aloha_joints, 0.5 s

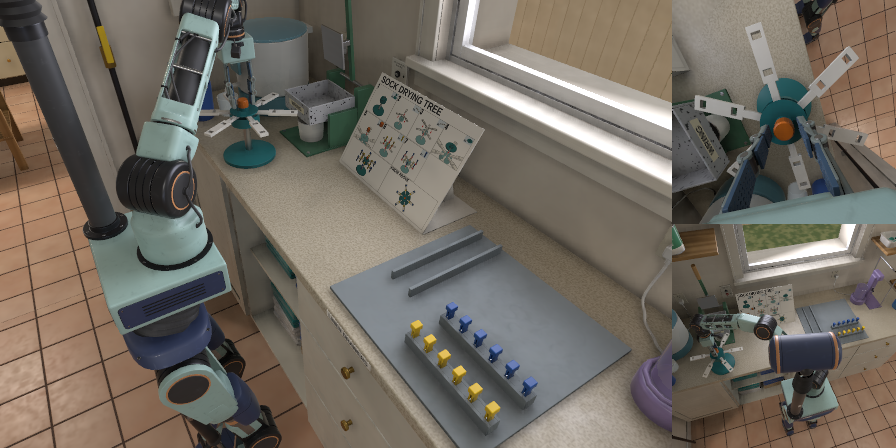R joints -42 47 26 61 -19 76 -22, 387 510 197, 0 0 -100, -100 6 0, 46. Torso joints 431. Base. Camera -54 -780 793, 40 67 -63, 86 -51 0
[-0.732, 0.814, 0.452, 1.067, -0.336, 1.330, -0.376, 0.33, 0.431, 0.000, 0.000, 0.000]

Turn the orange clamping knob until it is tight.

[-0.644, 0.849, 0.634, 1.076, -0.477, 1.350, -1.288, 0.33, 0.431, 0.000, 0.000, 0.000]
